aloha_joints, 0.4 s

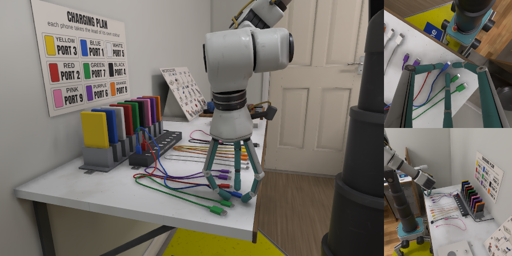R joints 45 9 -105 103 47 -94 13, 276 70 15, -5 -22 -97, -2 98 -22, 25, tips 0 -19 198, 17 10 200, -16 9 199. Torso joints 519. Base. Camera 214 562 286, 30 -92 -25, -95 -30 -2
[0.789, 0.154, -1.839, 1.806, 0.818, -1.647, 0.230, 0.14, 0.000, -0.019, 0.198, 0.017, 0.010, 0.200, -0.016, 0.009, 0.199, 0.519, 0.000, 0.000, 0.000]

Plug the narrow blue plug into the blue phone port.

[0.802, 0.161, -1.821, 1.853, 0.835, -1.685, 0.246, 0.11, 0.000, -0.021, 0.199, 0.013, 0.007, 0.199, -0.012, 0.007, 0.200, 0.519, 0.000, 0.000, 0.000]
